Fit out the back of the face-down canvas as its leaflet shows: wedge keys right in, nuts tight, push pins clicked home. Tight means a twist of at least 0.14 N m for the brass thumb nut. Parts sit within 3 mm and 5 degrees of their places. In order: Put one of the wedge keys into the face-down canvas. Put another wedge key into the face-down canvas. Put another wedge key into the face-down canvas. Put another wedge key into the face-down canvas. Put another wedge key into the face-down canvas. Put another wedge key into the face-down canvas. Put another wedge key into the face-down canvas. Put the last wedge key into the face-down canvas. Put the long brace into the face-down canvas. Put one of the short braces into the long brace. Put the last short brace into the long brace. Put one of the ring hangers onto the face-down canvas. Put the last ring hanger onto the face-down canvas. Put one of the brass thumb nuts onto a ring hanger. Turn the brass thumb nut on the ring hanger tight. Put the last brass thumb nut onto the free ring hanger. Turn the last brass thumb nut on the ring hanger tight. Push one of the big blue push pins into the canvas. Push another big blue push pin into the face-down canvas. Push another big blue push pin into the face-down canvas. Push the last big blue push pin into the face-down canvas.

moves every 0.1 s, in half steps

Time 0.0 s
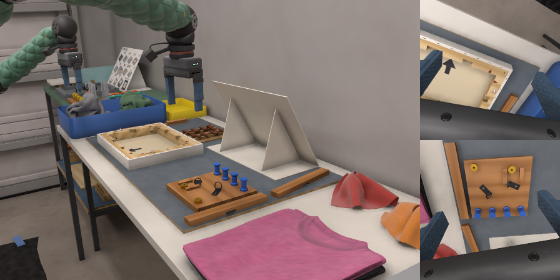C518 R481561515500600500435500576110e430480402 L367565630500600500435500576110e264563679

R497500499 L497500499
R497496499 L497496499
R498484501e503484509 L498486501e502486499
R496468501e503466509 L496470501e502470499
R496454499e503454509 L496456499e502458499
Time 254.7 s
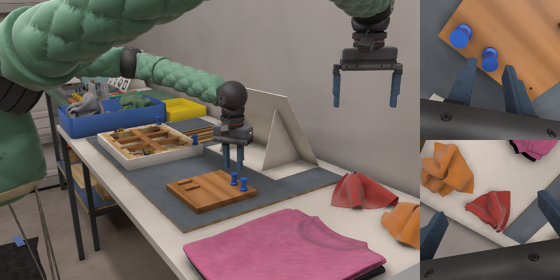C518 R586556477501600500402501518110e506476377 L513614534500600500413500549032e419541621

L497520503
L499540504
L499550504
L501542502
L498530501
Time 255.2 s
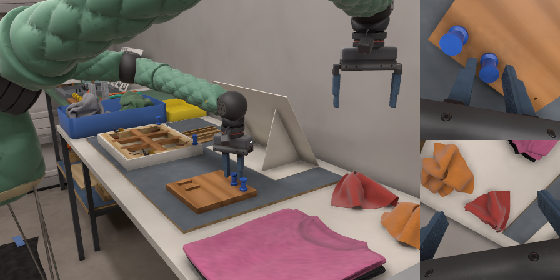C518 R585556477501600500402500519110e507476377 L513622535500600500413500549032e419546620

L497516499
L496504501
hold
hold
hold
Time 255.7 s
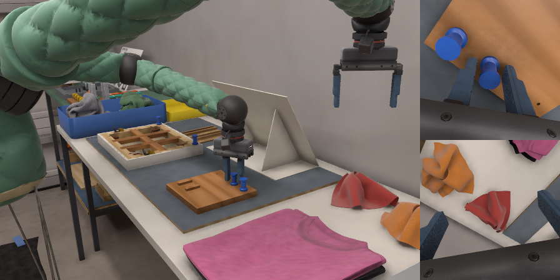C518 R586556477501600500402501518110e506476377 L513624535500600500413500549032e419547621

L497500499500498500468
hold
hold
hold
hold
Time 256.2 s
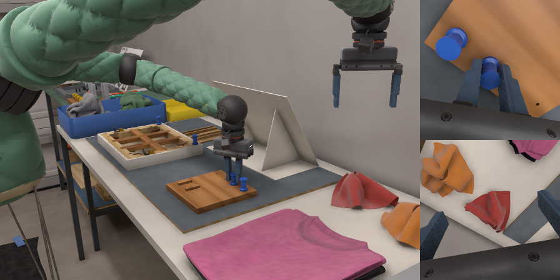C518 R585556477501600500402500518110e507476377 L513624535500600500412500548021e419547620

hold
hold
hold
L496480501
L491456503
L464444519
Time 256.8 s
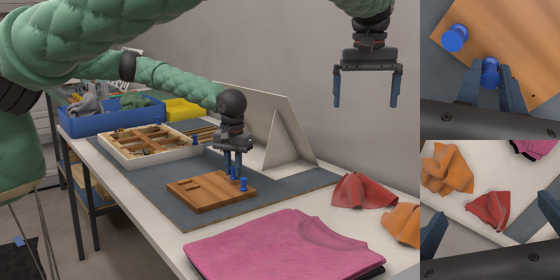C518 R586556477501600500402500518110e507476377 L512618535500600500412500548021e419544621

L431452539
L409462554
L396474561500502500500
L393486562
L396496561
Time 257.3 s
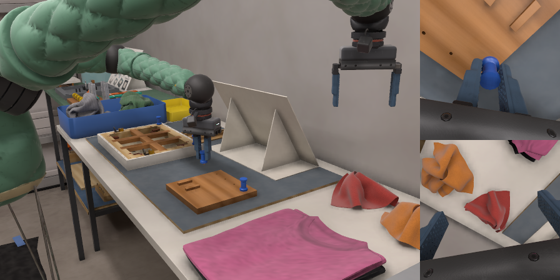C518 R585556477501600500402501518110e506476377 L490610548501600500413501549021e401539639

L395500563e427498552
L399504562e426496548
L397504562
L397506562
L395502563
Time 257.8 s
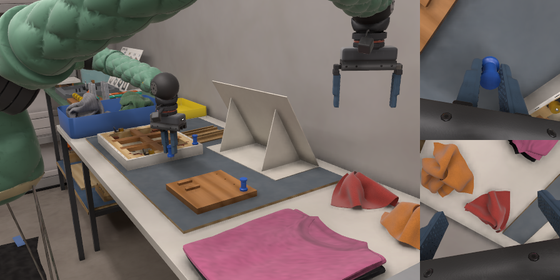C518 R585556477500600500402500518110e507476378 L460610566501600500413501549021e374537655

L394502561
L391502564
L394504561e398494530
L398506560e402492522
L406508557e404494517
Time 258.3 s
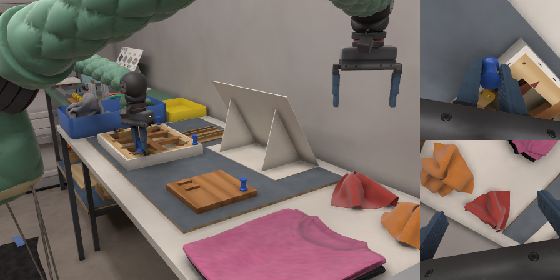C518 R585556477501600500402501518110e507476378 L435611581501600500413501549021e342535666

L424512544498502501500
L447516530
L472512516
hold
hold
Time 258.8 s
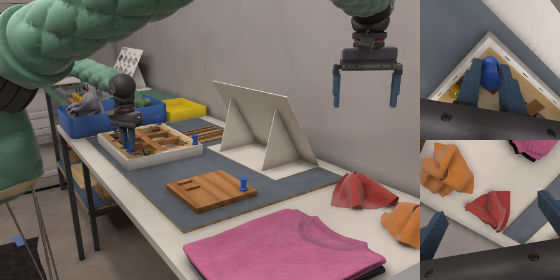C518 R585556477500600500402500519110e507476378 L424613588500600499413501550021e326535668

hold
L496508501
L496516501
L496516501
L498512501
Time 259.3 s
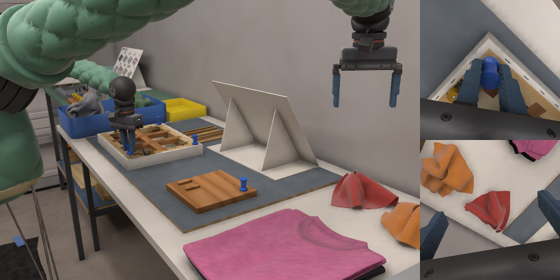C518 R585556477501600500402501518110e507476378 L424615589500600499413501550021e326537667

L497510499
L497508499
L496508501
L496506501
hold
hold
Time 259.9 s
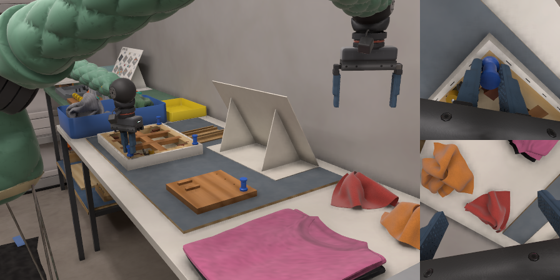C518 R585556477501600500402500518110e507476378 L424617588501600499413501550021e326538667

L497510499
L497516499
L496518499
L496518499500500500500
L496520499
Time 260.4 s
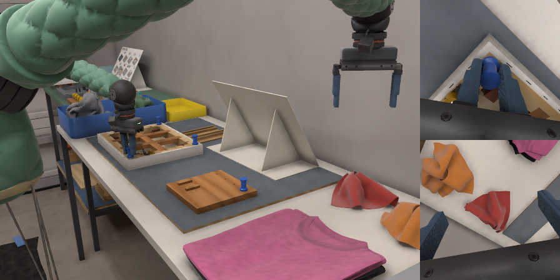C518 R585556477501600500402500518110e507476378 L424619588501600500413501550021e326538667

L498520501
hold
hold
L496508499500500500514
L496504499500500500507
hold
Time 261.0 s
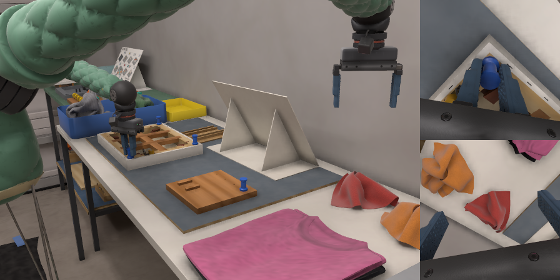C518 R586556477500600500402500518110e507476378 L424619588500600500413500550025e327539667

L496504499
L498500501
hold
hold
hold
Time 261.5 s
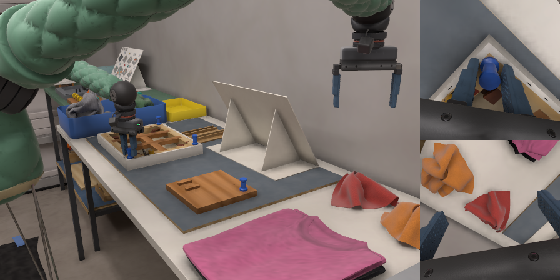C518 R585556477501600500402500518110e507476378 L424619588500600500413500550028e327539667

L498468501
L502436495500500500504e524468502
L534438475e571468496
L570460452e622486486
L590482438e645498478
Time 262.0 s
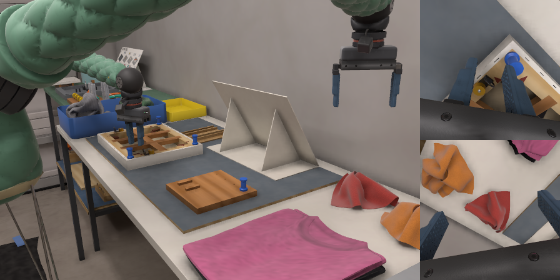C518 R585556477501600500402501519110e507476378 L434607581500600500413500550032e337533667

L595492434
L597496431
L595498432
L593500433
L593500433
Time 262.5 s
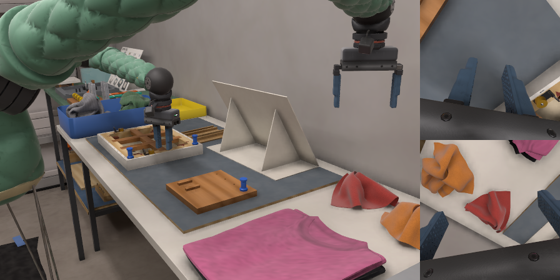C518 R585556477500600500402500518110e507476378 L460606564499600500413500550032e370535657

L597500431499498498500e628510435
L595502434e620508432
L595502434e614508427
L595500434
L595498434
